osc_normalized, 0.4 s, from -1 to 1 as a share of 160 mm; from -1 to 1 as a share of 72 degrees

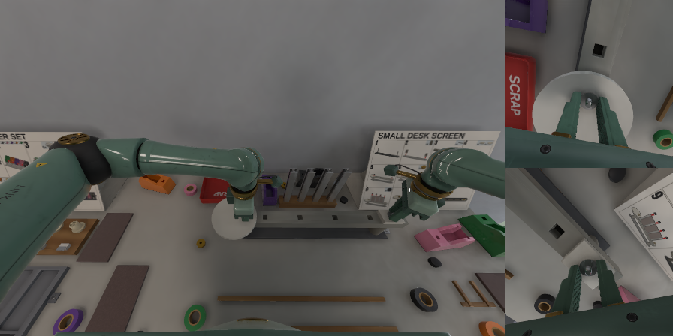R 391 -431 128, 0 1 -100, 86 -51 -1, 22. L 393 21 127, 0 0 -100, -100 0 0, 22. Base. Head 0 47. Camera 145 0 595, 68 0 -73, 0 -100 0

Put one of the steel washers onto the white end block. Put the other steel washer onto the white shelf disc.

[-0.002, -0.002, -0.011, 0.000, 0.000, 0.000, 0.67, 0.006, -0.001, -0.016, 0.000, 0.000, 0.000, 0.68, 0.000, 0.000, 0.000, 0.000, 0.000]
